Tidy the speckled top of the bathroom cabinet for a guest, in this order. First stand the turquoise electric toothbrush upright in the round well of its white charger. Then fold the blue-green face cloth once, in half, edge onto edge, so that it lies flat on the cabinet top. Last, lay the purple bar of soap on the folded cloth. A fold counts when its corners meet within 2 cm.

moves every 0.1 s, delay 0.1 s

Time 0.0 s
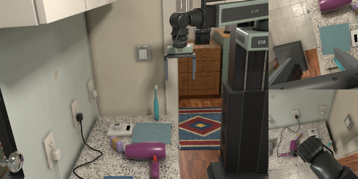C521 R545605543500600499400500509110e568538553

hold
R499500502501504501500
R497500505502511501497
R494500509504519502500
R492499513505525504494
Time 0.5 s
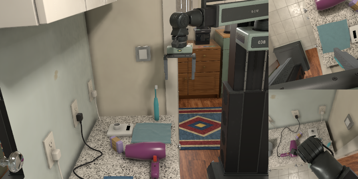C521 R544605544499600501402499519110e568538553

R492499514506528505500
R492498515506529506500
R491498515506529507500
R491497515505529507496
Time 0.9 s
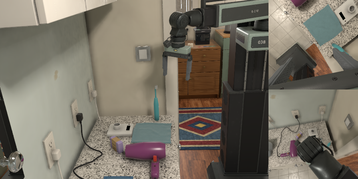C521 R540604550495599511418489556104e567538553

R491496515505529508500
R491496515505529509500
R491496514504529510500
R492495514504529510496
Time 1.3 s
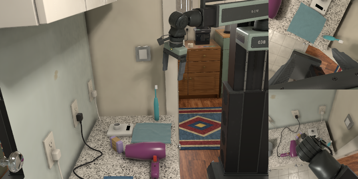C521 R536603557489597522455475586100e567538553

R492494514503529511500
R492494514503528512500
R492493514503528513500
R492493514503528513496
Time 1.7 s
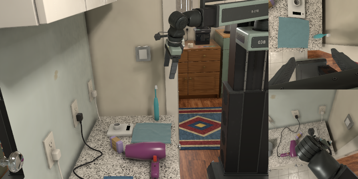C521 R533601563486594531492468594096e566538552

R491493514502527514500
R491492514501527514500
R492491513501526515500
R493491512501526516495
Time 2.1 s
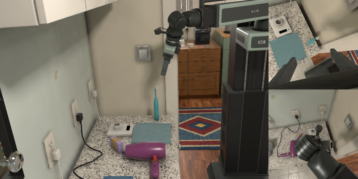C521 R530598568482590540536469588092e565538552

R493491512501526517500
R492491513501526517500
R492490513501525517500
R492490512500524518497
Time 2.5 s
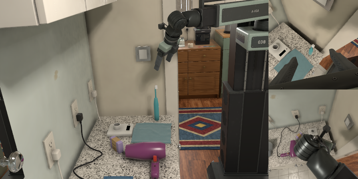C521 R526594575478584550576483563087e564538551

R494491510500521517500
R495492509500517514500
R497495506500510509500
R498497503501504504500
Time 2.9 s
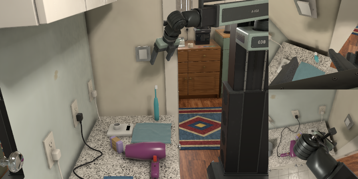C521 R524591578475580555590498543084e564538551

hold
R500500499
hold
R500501500500500500500
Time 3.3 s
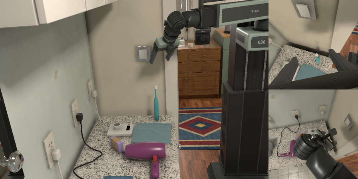C521 R524591578474579556591500542084e564538551

R500504500e500504501
R500508500e500508500
R500513500e501513500
R500517500e500518500
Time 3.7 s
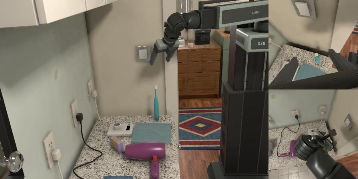C521 R524594578475579556591500541084e564541551

R500522500e500521501
R500525500e500523502
R500528500e499523503
R500529500e499523503
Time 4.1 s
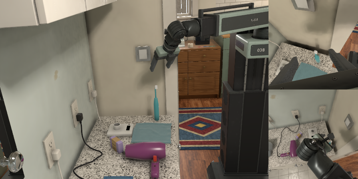C521 R524603578475579556591500542084e564550551

R500528500e499523502
R500528500e500523502
R500526500e500523501
R500526500e500523500
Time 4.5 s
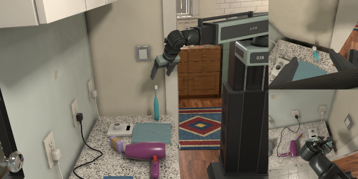C521 R524614578475580555591500542084e564560552

R500526499e500523500
R500526500e500523500
R500526500e500523501
R500526500e500523501
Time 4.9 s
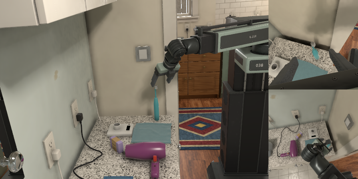C521 R524624578475580555591500542084e564570552

R500526500e500523501
R500526500e500523501
R500527500e500523501
R500526500e500523501
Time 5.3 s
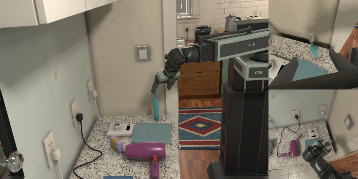C521 R524633578475580555591500542084e564578552

R500527500e500523501
R500526500e500523500
R500527500e500523501
R500527500e500523501
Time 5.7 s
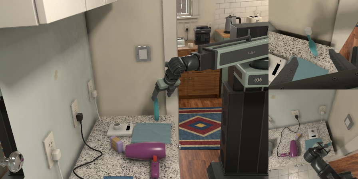C521 R524643578475580555591500542084e564588552

R500526500e500523500
R500526499e501523500
R500526499e500523500
R500527500e500523501
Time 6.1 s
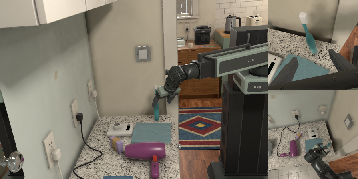C521 R524654578475580555591500542084e564600551

R500525500e501523500
R500521500e502523498
R501517500e502520498
R501511500e501512499
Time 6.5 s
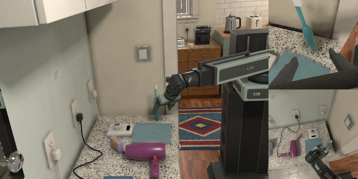C521 R524662578475579556591500542084e564608551

R500505500e500506500
hold
hold
hold
R492501518499500500483
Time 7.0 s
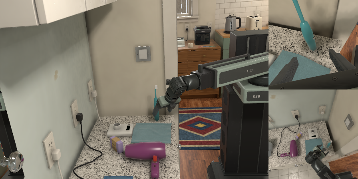C521 R524664578475579556591500542084e564611551

R484502536498500499468
R481502542
R484501534
R491500520
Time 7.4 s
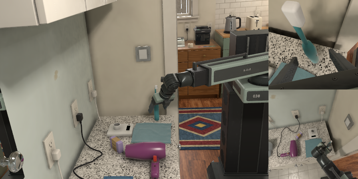C521 R518665591475580554591500541072e560611561

hold
hold
R500500500501500501460
R499500500501500500460
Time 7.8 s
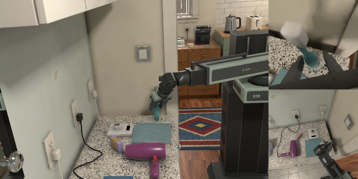C521 R517665595475580555591500542037e558611565

R500500500500500500473
hold
hold
hold
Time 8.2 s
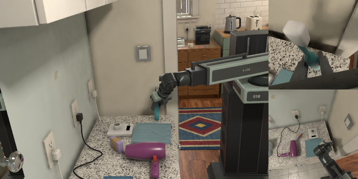C521 R517665595475579555591500542027e558611565

R500498500e499497501
R500491500e499490501
R500482500e499482500
R500476500e500478499
R500473500e500477498
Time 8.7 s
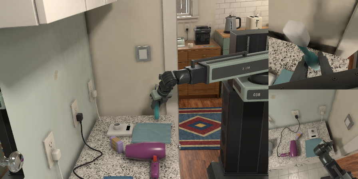C521 R517660595475580555591500542027e558605565

R500475500e500477499
R500482499e500481500
R500491500
R500498500
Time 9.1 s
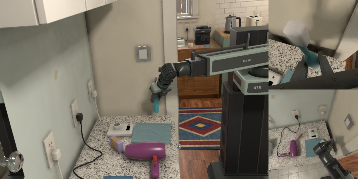C521 R517651595475580555591500542027e558598565

hold
hold
hold
R490500495
R479500489
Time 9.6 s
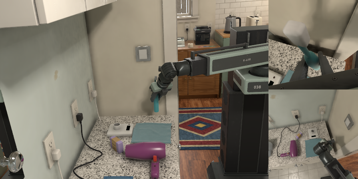C521 R517651595475580555591500542027e558598565

R467500483
R461499479
R457499477
R456499477
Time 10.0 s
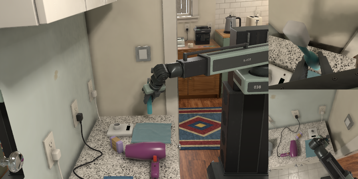C521 R504651589475580555591500541027e545598559

R456499478
R456500478
R456500477
R457500478
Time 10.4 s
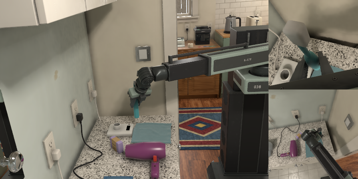C521 R486651580476580555591499541027e526598550

R457500478
R458500478
R464500481
R474500487
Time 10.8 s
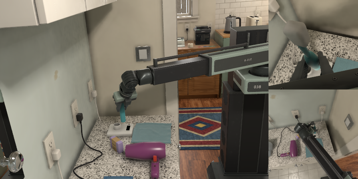C521 R467651570476580555591499541027e508598541

R486499493
hold
hold
hold
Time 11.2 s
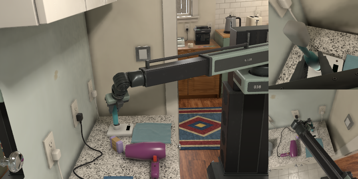C521 R460651567475580555591500542027e501598538

R502500502
R503500504
hold
hold
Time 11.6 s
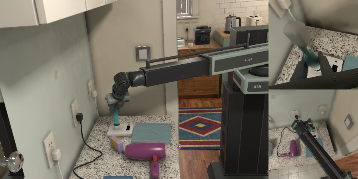C521 R461651568475580555591500542027e502598539

R500500500
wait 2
R500505500e500506500
R500513500e500513500
R500519500e500520500
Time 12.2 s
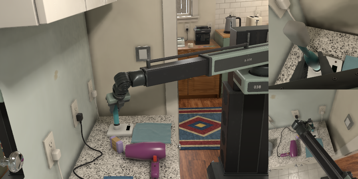C521 R461652568475580555591500542027e502598539

R500519500e500519500
R500514500e500514500
hold
hold
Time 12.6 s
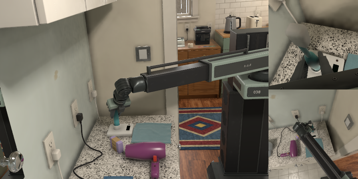C521 R461659568475580555591500542027e502606539

hold
hold
R500500500500500500535
hold
hold
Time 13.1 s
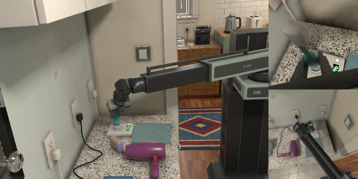C521 R461659568475580555591500542027e502606539

hold
hold
hold
hold
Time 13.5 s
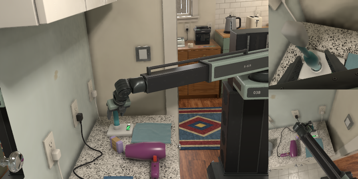C521 R461659568475580555591500542062e502606539

R504500494
R509501486500499499503
R517503479499497497500
R523506476498495495508
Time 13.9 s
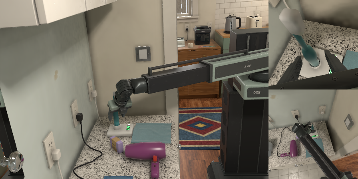C521 R463660564475580554591499543062e503606537

R530509479496492492500
R534512483495488489515
R539514489493484486500
R543516494491482485507
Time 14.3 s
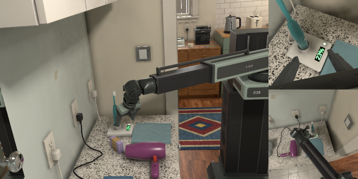C521 R476663556478586546583491555077e513606533

R545516497490480484500
R547515498489478484508
R547513499489477485500
R547510499488477486508
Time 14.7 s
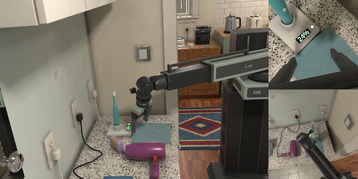C521 R495669554486595528560485579092e526606543

R547508499487477488500
R546506498487476489504
R540504498488479491500
R531502499491484493500
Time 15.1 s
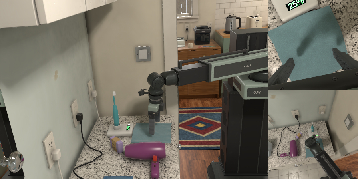C521 R514672553496600507527494596104e540606555

R518501500494491496500
hold
hold
hold
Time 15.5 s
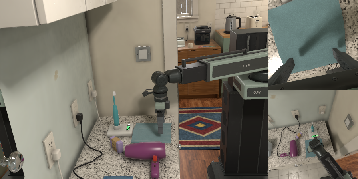C521 R521673553499600500516500599104e546606560

hold
R500504500e500504499
R500512500e500512499
R500518500e500518500
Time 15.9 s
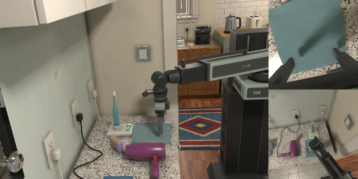C521 R521675553500600500516500599104e545608560

R500519500e500519500
R500514500e500515500
R500507500
hold
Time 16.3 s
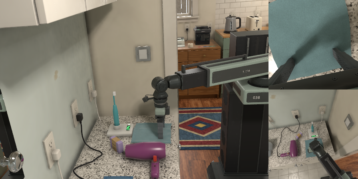C521 R521680553499600499516501599104e545613560

hold
hold
R509501499501498499500
R516501499501496499500
R499501499500500500500
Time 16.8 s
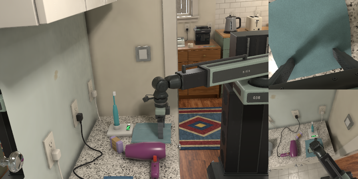C521 R522680553499600499515501599104e548613560

hold
hold
hold
hold
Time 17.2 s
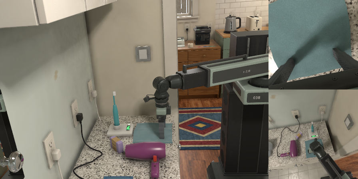C521 R522680553500600499516501599104e546613560

hold
hold
R496500499
hold
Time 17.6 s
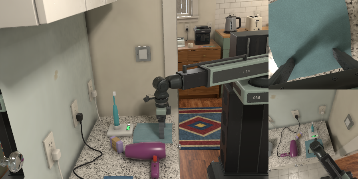C521 R522680553500600499516501599104e546613560

hold
R498500500
hold
hold
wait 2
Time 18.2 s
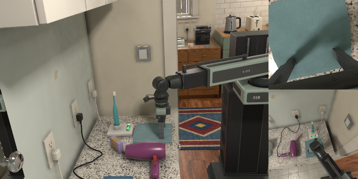C521 R522680553500600499516501599104e546613560

hold
hold
hold
R501500500
R504500499501499500500
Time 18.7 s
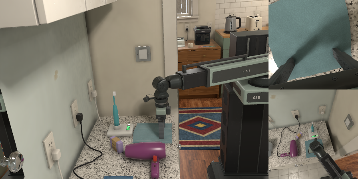C521 R522680553499600499516501599104e547613560

R507500499501498500500
R508500499501498499500
hold
hold
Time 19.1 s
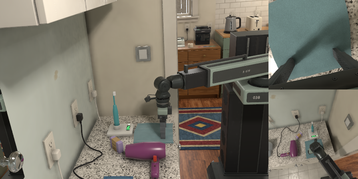C521 R524680553499600500514500599104e548613560

hold
R502497500e501497499
R502491500e501491499
R501484500e501484499
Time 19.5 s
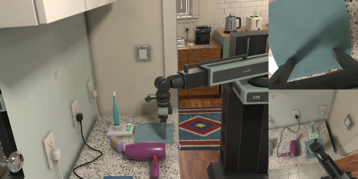C521 R524679553500600500514500599104e549613560

R500480500e500480499
R500483499e500483499
hold
R500498500
